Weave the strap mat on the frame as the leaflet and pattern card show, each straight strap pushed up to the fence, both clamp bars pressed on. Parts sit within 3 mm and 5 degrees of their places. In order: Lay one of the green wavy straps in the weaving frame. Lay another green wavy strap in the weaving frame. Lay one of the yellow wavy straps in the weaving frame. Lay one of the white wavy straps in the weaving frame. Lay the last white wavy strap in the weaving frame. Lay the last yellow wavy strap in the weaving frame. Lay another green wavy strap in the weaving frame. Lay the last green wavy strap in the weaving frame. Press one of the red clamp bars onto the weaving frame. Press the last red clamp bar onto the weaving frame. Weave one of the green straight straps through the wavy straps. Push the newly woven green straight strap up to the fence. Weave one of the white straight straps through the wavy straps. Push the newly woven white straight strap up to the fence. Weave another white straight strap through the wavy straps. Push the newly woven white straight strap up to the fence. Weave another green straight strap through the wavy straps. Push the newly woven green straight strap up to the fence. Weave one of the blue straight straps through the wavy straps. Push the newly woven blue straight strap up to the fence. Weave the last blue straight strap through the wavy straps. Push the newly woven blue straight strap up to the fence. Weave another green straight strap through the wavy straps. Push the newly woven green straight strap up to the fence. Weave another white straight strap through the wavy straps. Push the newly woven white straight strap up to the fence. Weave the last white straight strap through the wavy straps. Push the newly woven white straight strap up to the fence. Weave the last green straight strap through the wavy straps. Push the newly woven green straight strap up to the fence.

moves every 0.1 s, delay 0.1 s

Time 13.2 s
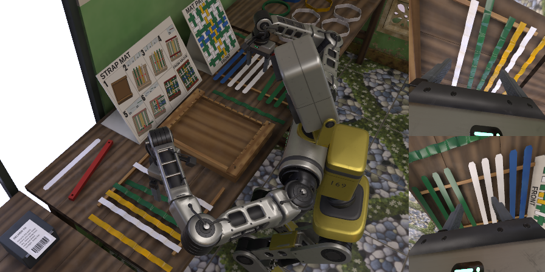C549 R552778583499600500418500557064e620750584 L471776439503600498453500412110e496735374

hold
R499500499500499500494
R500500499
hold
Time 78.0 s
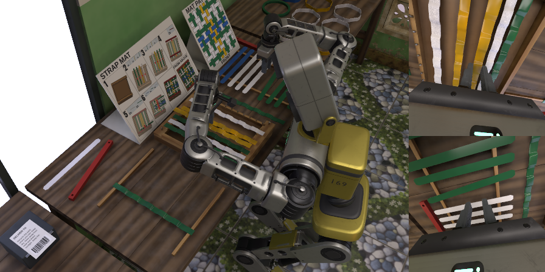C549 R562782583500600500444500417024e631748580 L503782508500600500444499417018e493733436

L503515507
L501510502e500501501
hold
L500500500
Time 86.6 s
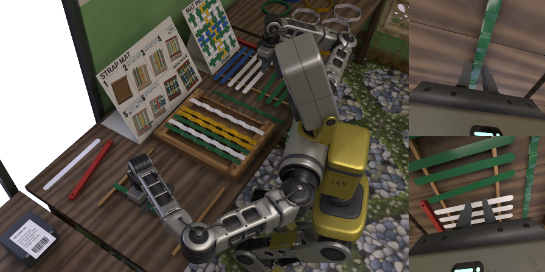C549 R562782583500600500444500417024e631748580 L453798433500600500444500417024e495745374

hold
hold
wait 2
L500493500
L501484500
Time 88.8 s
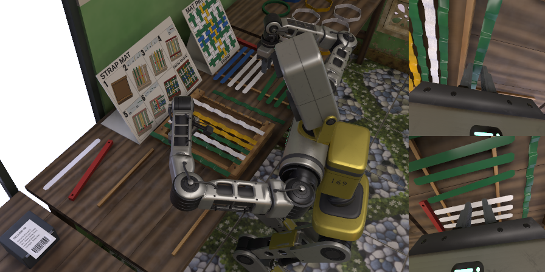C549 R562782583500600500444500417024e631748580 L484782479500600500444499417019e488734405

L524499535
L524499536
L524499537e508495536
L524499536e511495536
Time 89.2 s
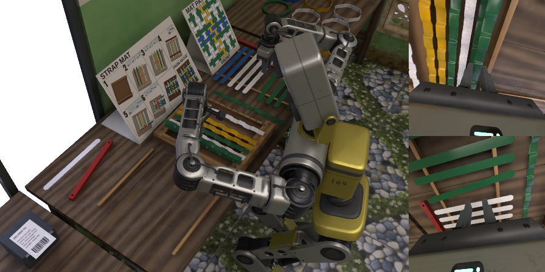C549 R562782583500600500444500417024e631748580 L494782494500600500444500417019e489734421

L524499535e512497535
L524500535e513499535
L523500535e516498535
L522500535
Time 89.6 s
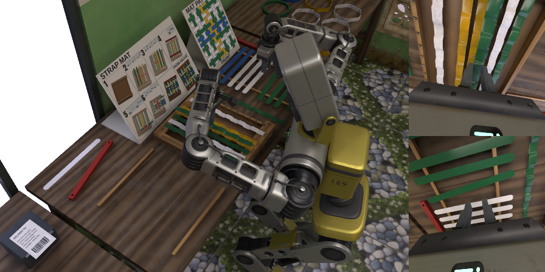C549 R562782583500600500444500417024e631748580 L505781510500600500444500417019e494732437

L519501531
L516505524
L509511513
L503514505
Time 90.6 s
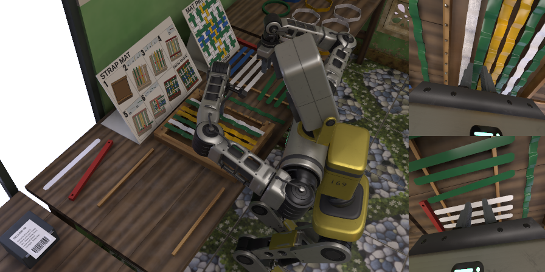C549 R562782583500600500444500417024e631749580 L513786522500600500444500417019e502735451

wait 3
L500502500500499500500
L500505501
L500506501
L500505501
L500504501
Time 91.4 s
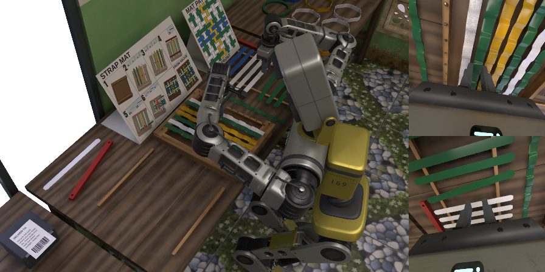C549 R562782583500600500444500417024e631749580 L513788523500600500444500417019e502736451

L501504500
L500504500
L499504499
hold
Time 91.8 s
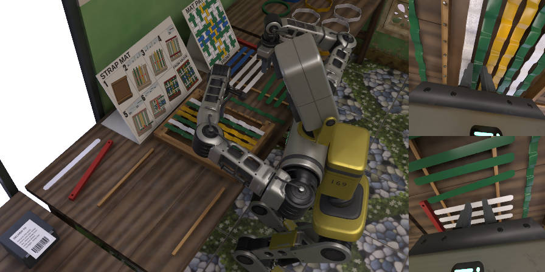C549 R562782583500600500444500417024e631749580 L513789523500600500444500417019e501737452

L500501500
hold
hold
L500501500500500500514
L500501500500500500506
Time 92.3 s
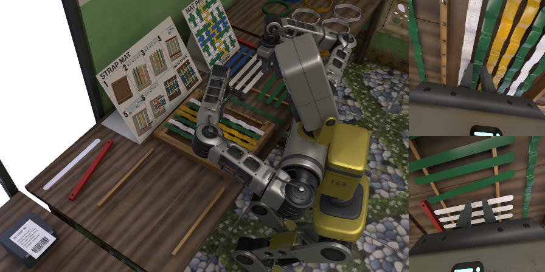C549 R562782583500600500444500417024e631749580 L513790523500600500444500417019e501737451

hold
L501501501
hold
hold
L500492500
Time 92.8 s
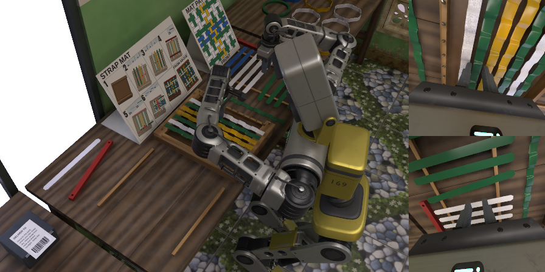C549 R562782583500600500444500417024e631749580 L513790523500600500444500417025e501737451

L500483499
L498476492500501500500
L495475483e493484484
L490482469500502500500e485487471
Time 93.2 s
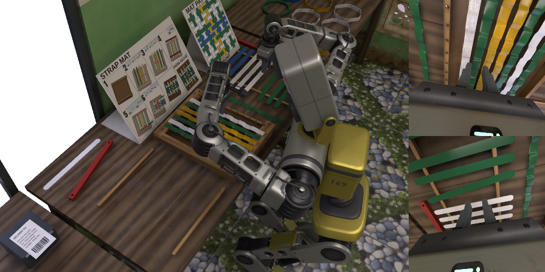C549 R562782583500600500444500417024e631749580 L513785522500600500444500417025e501734450

L486492459500504500500e479494461
L484497452500504500500
L483498449499504500500
L483499448499504499500
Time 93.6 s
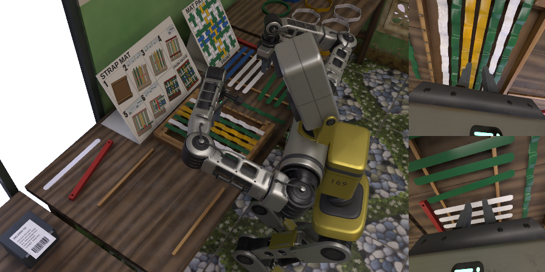C549 R562782583500600500444500417024e631748580 L508779508499600501440500420025e493731434

R500500499 L483500450499504499511
R496500495 L483501450500504500500
R492500489 L482502450500504500500e497503449
R488500482 L480501451499504500500
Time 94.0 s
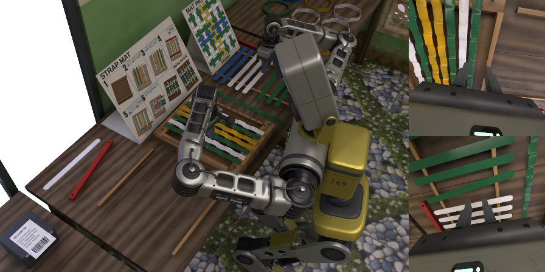C549 R561782583500600500444500417024e631748580 L500778483499600501435500424036e488733412

R485501478 L480499453499504500500
R483502474 L481499453499504500500
R481502471 L482499452499504500500
R480502470 L483499454499504500500
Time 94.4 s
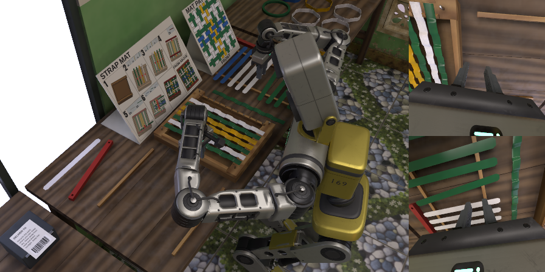C549 R555782573500600500444500417024e624747583 L492778462499600501431500428036e490735390

R480502471 L484499455500504499500
R481503472 L483499454500504499500
R481504473 L482500452499504500500
R482509476 L483500452499504501500e523504464
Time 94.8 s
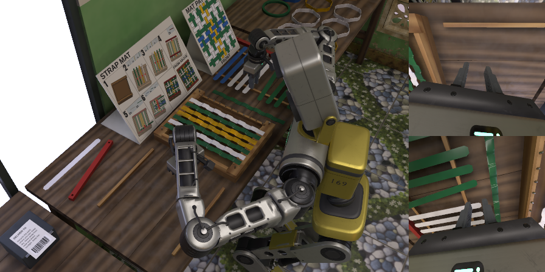C549 R547783561500600500444500417024e612746586 L484778442500600501426501432036e496739372

R483516480 L483500453500504500500
R490522487499499500500 L482499453500503500500
R496525493 L481499451499503500500
R499522497 L483499450499504500500
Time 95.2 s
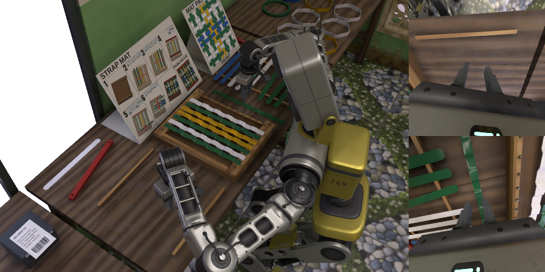C549 R540790552501600500444500417024e602747588 L477778421500600501423501437036e507741357

R500516500 L485500451500504500500
R501508500 L486500456500504500500
L487498463499503501500
R500501500 L489498472499502501500
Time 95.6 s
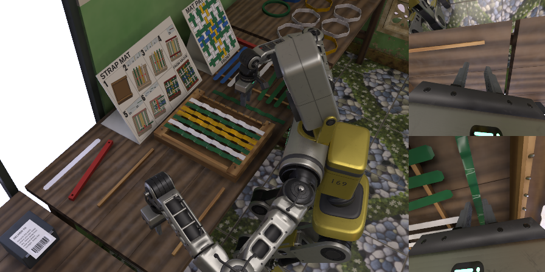C549 R540797551500600499445499417024e602749588 L470778400500600501419501441036e516744349

L493500480500502500500
L496501489
hold
hold
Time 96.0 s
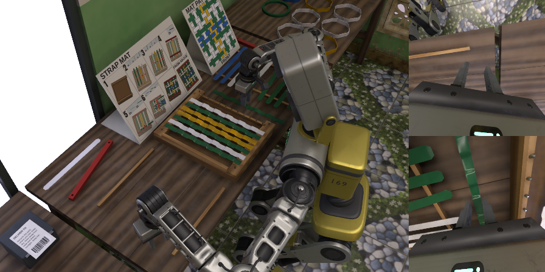C549 R540797551500600499445499417024e602749588 L467777391500600501417500444036e519745346

hold
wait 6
R499501500
R499503500
R499505499501501500500
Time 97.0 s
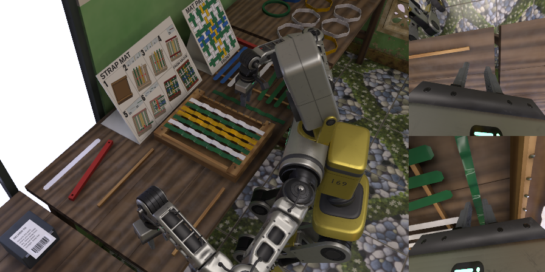C549 R540797551500600499445499417024e602749588 L467777391500600501417500444036e519745346

R499505499
R499504499
R500503500
hold
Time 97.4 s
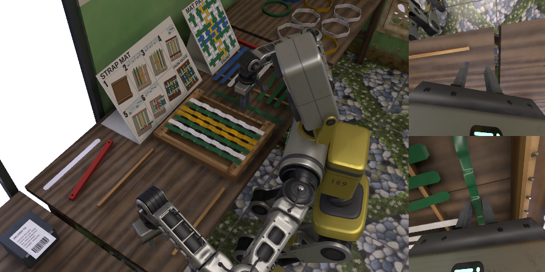C549 R539799551500600500444500417024e601749588 L467777391500600501417500444036e519745346

hold
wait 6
R500501500
R499501501
R500501501
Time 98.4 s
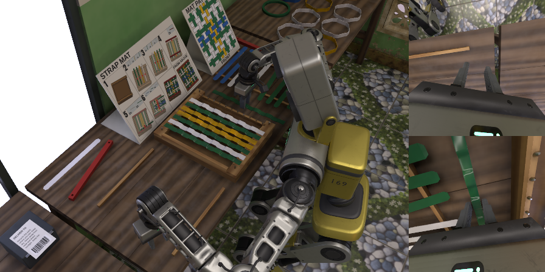C549 R539800551500600500444500417024e602750588 L467777391500600501417500444036e519745346

R500501500
hold
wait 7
R500500500500500500489
hold
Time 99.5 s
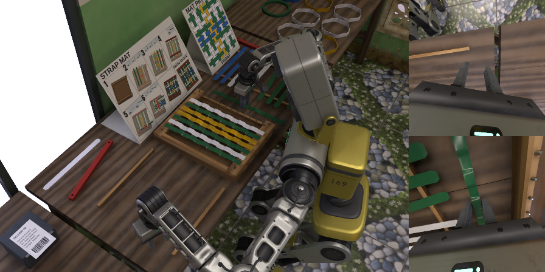C549 R539800551500600500444500417024e602750588 L467777391500600501417500444036e519745346

hold
hold
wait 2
R500493500
R501485500
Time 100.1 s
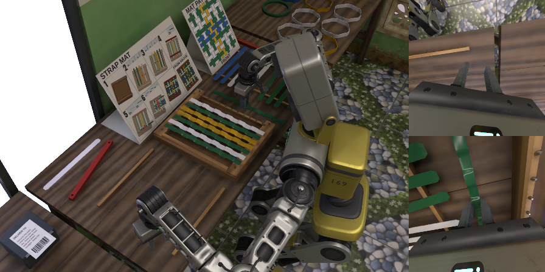C549 R539800551500600500444500417018e602750588 L467777391500600501417500444036e519745346

R501478500
R500474500
R496470496
R490470492e481490500
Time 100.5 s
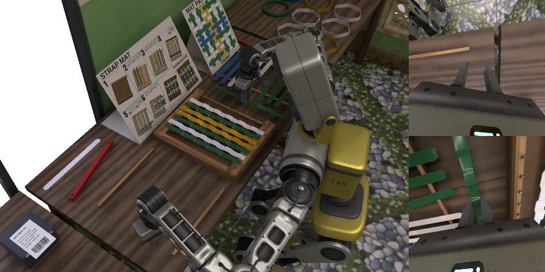C549 R540791551500600500444500417018e601748588 L467777391500600501417500444036e519745346

R480478485
R473488478
R470497474
R470501474
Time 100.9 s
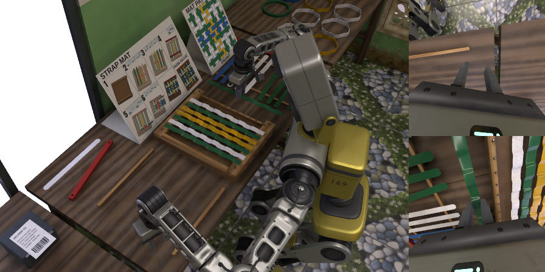C549 R532782545501600500444500417018e588744587 L467777391500600501417500444036e519745346

R474504477
R479507481
R488510488
R496511496
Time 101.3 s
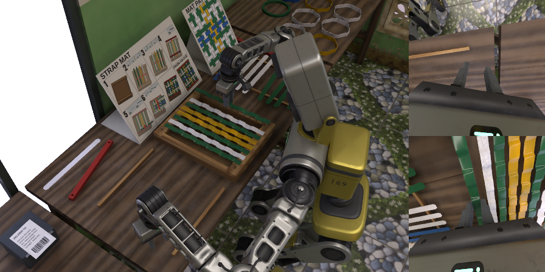C549 R522783536500600500444500417018e572744583 L467777391500600501417500444036e519745346

R500507499
R500503500
hold
hold
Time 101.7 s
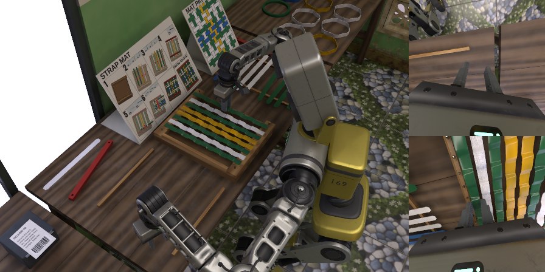C549 R520786533500600500444500417018e571746583 L467777391500600501417500444036e519745346

hold
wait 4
R501501501
R502503501500501500500
R501504501
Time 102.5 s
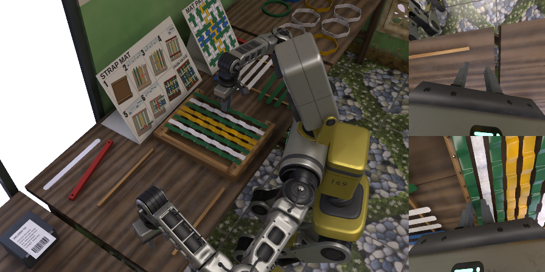C549 R520787534500600500444500417018e571746583 L467777391500600501417500444036e519745346

R500504500
R500503500e502498501
R500503500
R500503500
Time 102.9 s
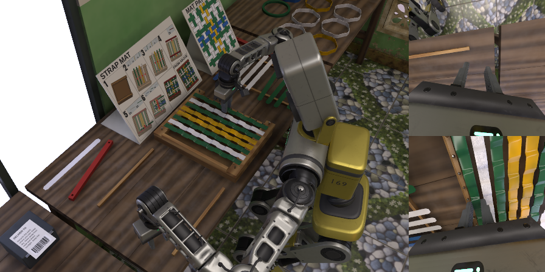C549 R520788534500600500443500418018e571746583 L467777391500600501417500444036e519745346

R501503500
R501502500
hold
hold
R500501501
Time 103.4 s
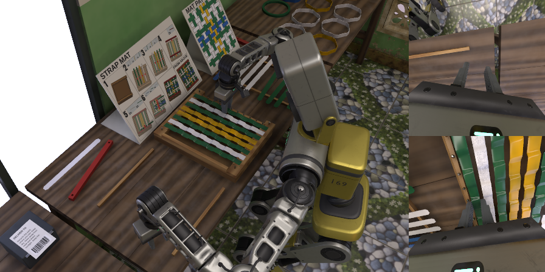C549 R520790534500600500443500418018e572746583 L467777391500600501417500444036e519745346

hold
R500501501
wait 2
R500501501500500500515
R500501501500500500506
hold
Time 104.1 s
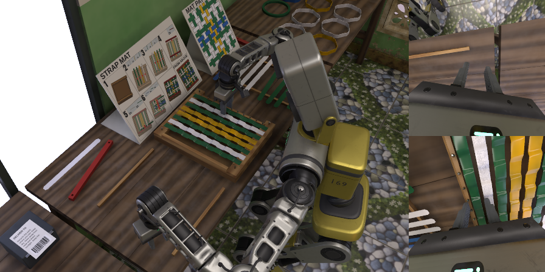C549 R520790534500600500443500418033e572746583 L467777391500600501417500444036e519745346

hold
hold
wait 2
R500492500
R501483501500501500500
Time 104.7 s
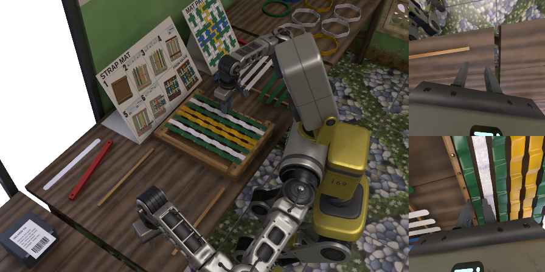C549 R520790534500600500443500418024e572746583 L467777391500600501417500444036e519745346

R504480505500505500500
R508483510500510500500
R511490516500515500500
R512495519500517500500
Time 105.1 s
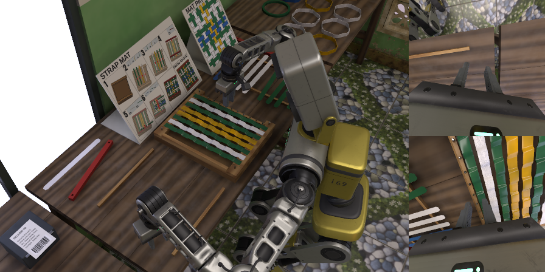C549 R523782537500600500435500424024e574744584 L467777391500600501417500444036e519745346

R513499520500518500500
R512500520500519500500
R513500520500519500500
R513500520500518500500
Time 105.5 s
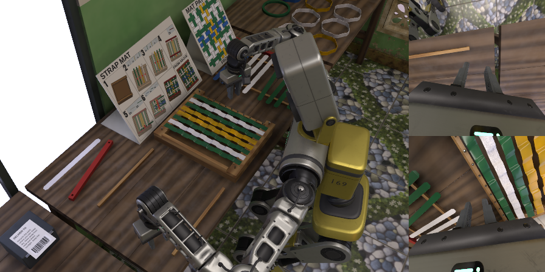C549 R528781546500600500416499445024e584744587 L467777391500600501417500444036e519745346

R513500520500518500500
R513500520500519500504
R514500521500519500500
R514500521500518499500
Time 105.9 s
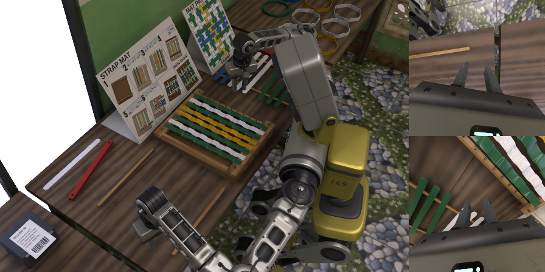C549 R534781555499600500404499471028e595745588 L467777391500600501417500444036e519745346

R513500520500518499500
R512500520500518500500
R513500520501518500500
R514501520501519500500
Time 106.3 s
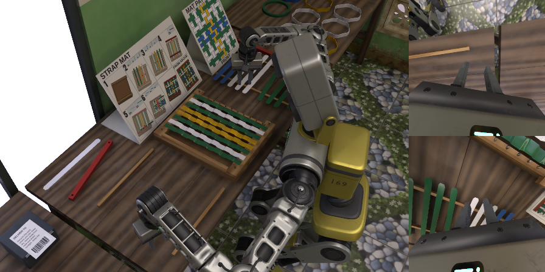C549 R539781564500600500400500498028e604746587 L467777391500600501417500444036e519745346

R514500520500519500500
R514499520500518500500
R513499520500518500500
R512499520500519500500
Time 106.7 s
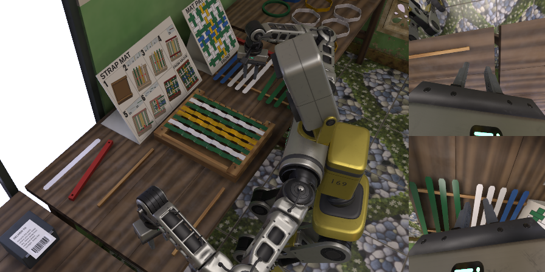C549 R545781573500600500403500526028e613747586 L467777391500600501417500444036e519745346

R513499520500519500500
R513501520500518500500
R513502521500518500500
R512502519500517499500
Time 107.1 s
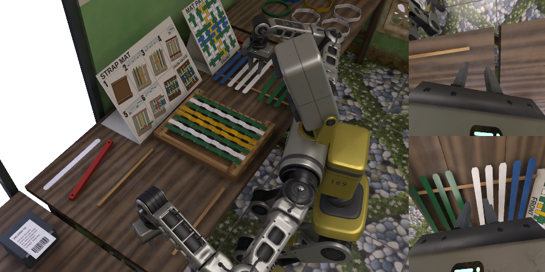C549 R551781582499600500414500552028e620747584 L467777391500600501417500444036e519745346

R507501512500511499500
hold
hold
hold
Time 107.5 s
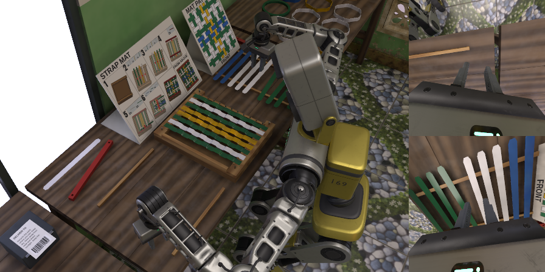C549 R554782586500600500422500563028e623747583 L467777391500600501417500444036e519745346

R505501508500507500500
R510501516500515500500
R512500520500519500500e509503496
R512500519501519500500e508504497 Le500497500
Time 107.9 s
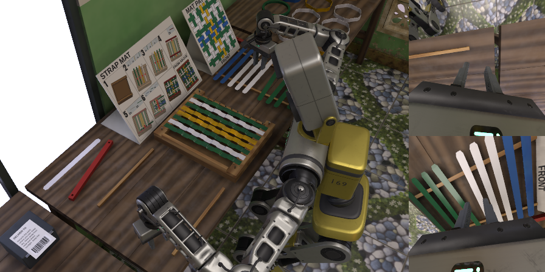C549 R556782590500600499429500571028e625747583 L467777391500600501417500444036e519745346

R512501519501518500500
R511501520500518501500
R511502521500519500500
R511502522500519500500
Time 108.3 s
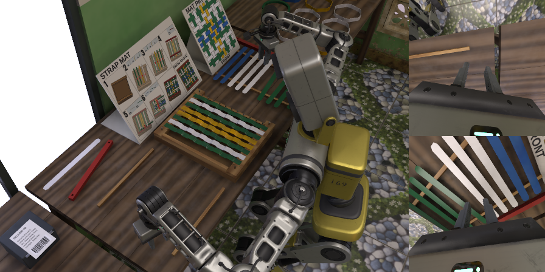C549 R561782599499600500455500589028e628748581 L467777391500600501417500444036e520744346

R511502520500518500500
R510501518500518500500
R509500518501518500500
R509500518501519500500
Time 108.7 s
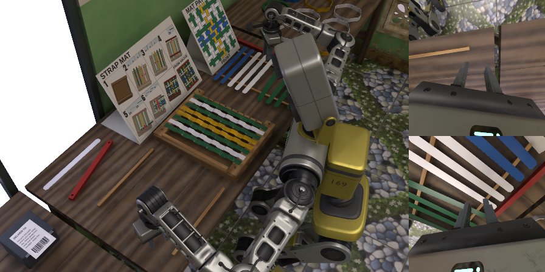C549 R566783608500600500482500598028e630748580 L467777391500600501417500444036e520744346

R510500518500519500500
R512500519500518500500
R512501519500518500500
R512501519500518500500
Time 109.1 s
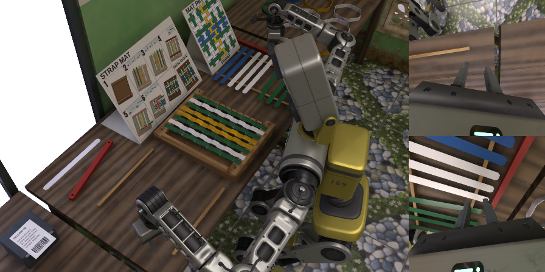C549 R571783616499600500510500600028e630748580 L467777391500600501417500444036e520744346

R512502520500518499500
R512502520500519499500
R512503519501519500500e498503501 Le500500499
R512505518501518500500
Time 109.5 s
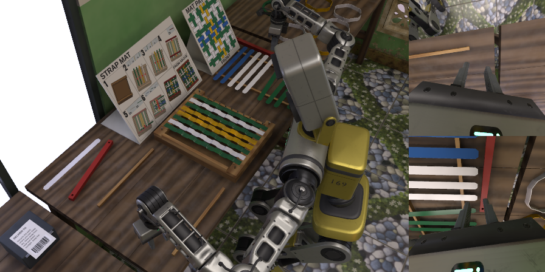C549 R576784625500600500538500593028e630748580 L467777391500600501417500444036e520744346

R510511516500515500500
R508518513500512500500 L500500500
R504520508
R501519503
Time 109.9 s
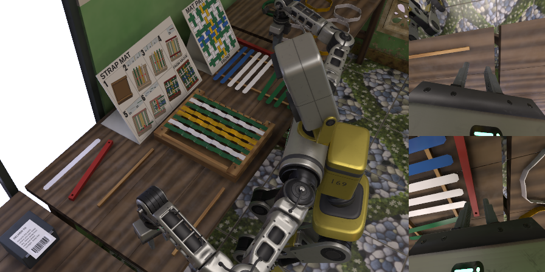C549 R580790631500600500556500583028e629748581 L467777391500600501417500444036e520744346

R500511500
R500504499
hold
hold
R500500500500501500500
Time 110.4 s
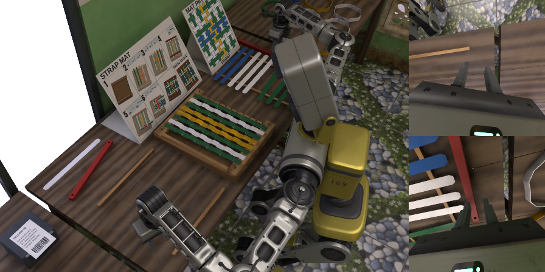C549 R580794631500600500556500583028e630748580 L467777391500600501417500444036e520744346

hold
R500499500500500500500
hold
hold
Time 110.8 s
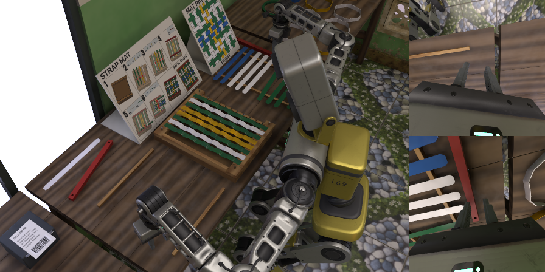C549 R580794631500600500556500583028e630748580 L467777391500600501417500444036e520744346

R499503500
R499505499
R499507499
R500508499
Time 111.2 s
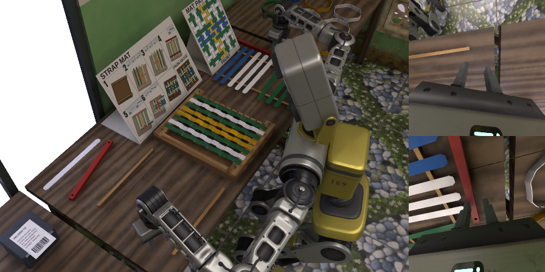C549 R580795631500600500556500583028e630748580 L467777391500600501417500444036e520744346

R500509499
R500508499
R500508500
R500510501
